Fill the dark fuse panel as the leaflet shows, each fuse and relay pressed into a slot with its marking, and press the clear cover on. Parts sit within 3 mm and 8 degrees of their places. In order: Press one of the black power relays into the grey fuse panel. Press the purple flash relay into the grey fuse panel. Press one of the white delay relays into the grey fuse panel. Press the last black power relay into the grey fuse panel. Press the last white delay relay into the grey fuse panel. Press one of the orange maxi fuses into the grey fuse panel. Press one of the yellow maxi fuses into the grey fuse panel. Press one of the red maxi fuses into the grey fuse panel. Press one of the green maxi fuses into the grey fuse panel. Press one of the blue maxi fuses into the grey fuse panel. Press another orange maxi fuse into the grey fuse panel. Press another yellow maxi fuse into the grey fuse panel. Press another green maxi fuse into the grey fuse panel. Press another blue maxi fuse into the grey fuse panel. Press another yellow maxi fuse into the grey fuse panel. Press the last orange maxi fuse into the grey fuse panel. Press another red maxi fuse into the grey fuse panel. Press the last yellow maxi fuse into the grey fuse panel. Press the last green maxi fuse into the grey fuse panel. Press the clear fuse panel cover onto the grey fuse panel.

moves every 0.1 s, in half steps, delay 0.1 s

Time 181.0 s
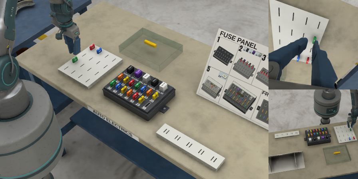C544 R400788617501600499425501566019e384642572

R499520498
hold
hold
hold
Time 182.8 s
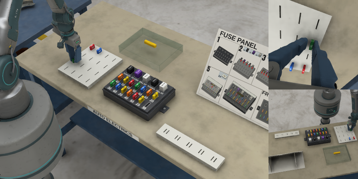C544 R400799617500600500425500566019e387649578

hold
hold
R500498497500498500481
hold
hold
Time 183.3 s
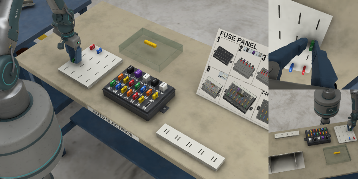C544 R400800617500600500424500565011e387650578

hold
R499486498
R499466498
R503440495
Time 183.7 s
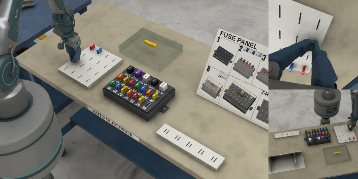C544 R400798617500600500424500565008e386648577

R511416488
R528412471
R548428451
R564454433
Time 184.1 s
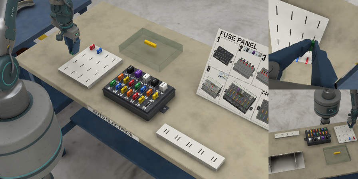C544 R404782613500600501424500565008e386636565

R574478424500502500500
R577492421500502500500
R577498420500500500500
R576498420500500500500
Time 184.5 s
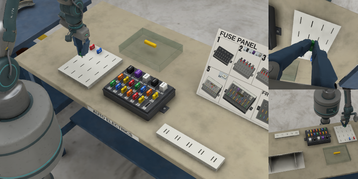C544 R419778598499600501424499565008e395632555

R576498420500500500500
R577498421500500500500
R576500419
R576500419500500500500
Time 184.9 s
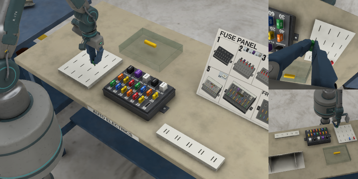C544 R436778582498600502424497565008e405632545

R577500421
R577498421500500500500
R575498422
R575498422
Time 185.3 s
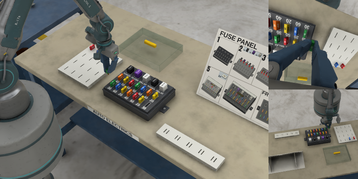C544 R452778566497600503424496565008e414633536

R575500421
R577500422500500500500
R576500423
R576498423
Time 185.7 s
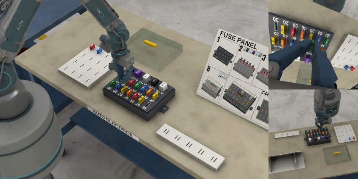C544 R468778550497600504424495565008e423636526

R574498421
R570504425
R564514433
R546524452
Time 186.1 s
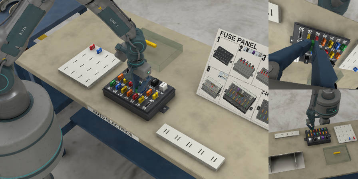C544 R483779534497600504424495565008e430641518

R525528474
R507524490
hold
R496500498500500500500
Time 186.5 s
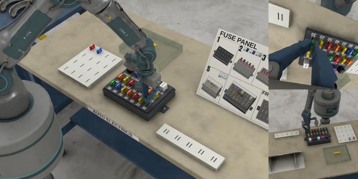C544 R489785529497600503424496565008e435645516

hold
R497498500
R497502500
R496508498
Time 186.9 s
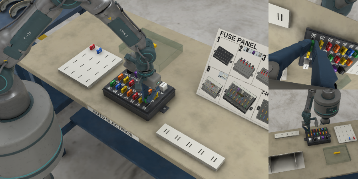C544 R489785529497600503424496565008e435645516

R496512498
R496512498
R497512500
R497514500
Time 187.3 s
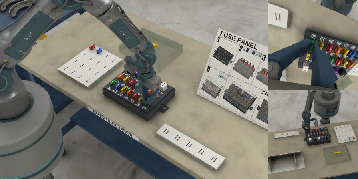C544 R489788529497600503424496565008e436647516

R497516500
R497518500
R497518500
R497520500
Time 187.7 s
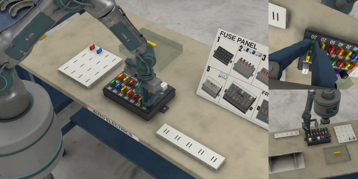C544 R489790529497600503424496565007e438648517

R496518498
hold
R496510498
R496500498
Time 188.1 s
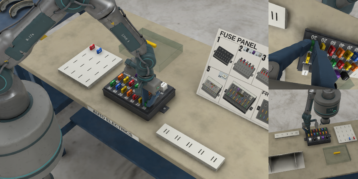C544 R489791529497600503424496565007e438649517

R496496498
hold
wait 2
R496496498500500500514
R496496498500500500508
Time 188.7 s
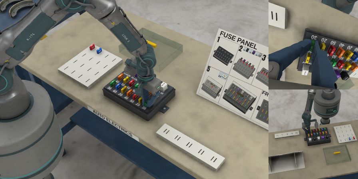C544 R489791529497600503424496565007e438648517

hold
hold
hold
R499490501
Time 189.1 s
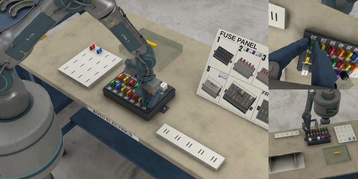C544 R488791529497600503424496565016e438648517

R499480501
R497466500
R497458503
R499460523
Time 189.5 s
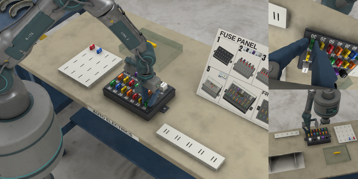C544 R488787529497600503424496565016e435645516

R502468547500502500500
R504482575500510500500
R506492592500520500500
R507496593499528501500
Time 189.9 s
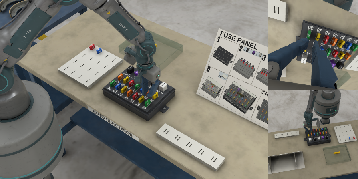C544 R489781541497600503428496569016e433644524

R506498583499534499512
R506496573498536499500
R504496568500536500500
R504498563500536500500
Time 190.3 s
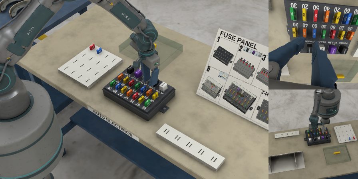C544 R491781558498600502446497584028e433648533

R503498559501536498500
R504498557501536498500
R503496555501536498500
R503496554498536499500
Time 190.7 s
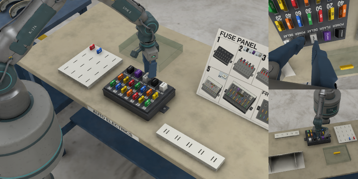C544 R492781571498600502470497595028e433651539

R502496554498536499500
R502498553500536500500
R503498553500536498500
R503498554500536498500
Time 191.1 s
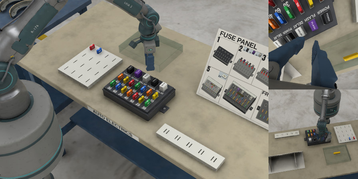C544 R493781582499600502496498600028e432655545

R502498556500536498500
R504496556500536498500
R503496554500536500500
R504496558500536500500
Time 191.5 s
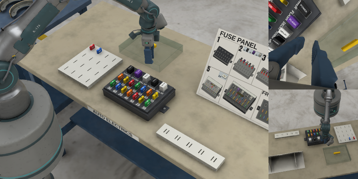C544 R494781594499600501523499597028e432660551

R504498561499536498500
R503498564499536498500
R504498568499536498500
R505496578500536500500
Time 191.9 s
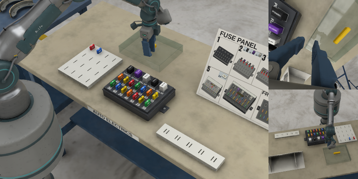C544 R496781607500600501548500588028e432667558

R506498587500534500500
R505500590499524498500
R506502586500512497500
R504506564502504499500
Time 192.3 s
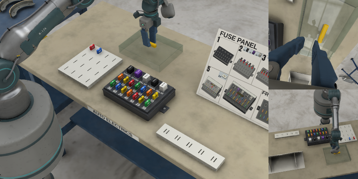C544 R497781625500600500565501576028e432682567

R502510540502502499500
R500508516
hold
R496496498
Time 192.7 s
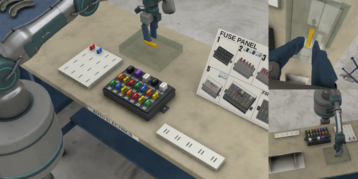C544 R498783633500600500566500575028e433689570

hold
hold
hold
R494496500
hold
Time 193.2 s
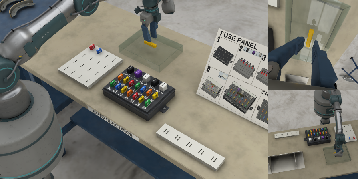C544 R498783633500600500566500575028e432688570

R494496500
hold
hold
R492504499
R487512498500498500500
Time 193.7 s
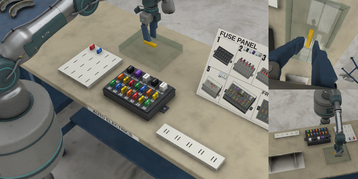C544 R498784633500600500566500575028e432688570

R485518498
R489522496
R493526498
R495528497
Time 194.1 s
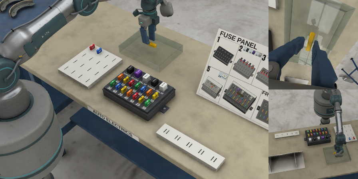C544 R496789633500600500565500576028e432689571

R493522495
R493514495
R495504497
hold
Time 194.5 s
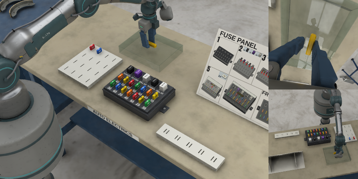C544 R496793632500600500565500576028e432691571

R496498498500500500472
hold
hold
hold
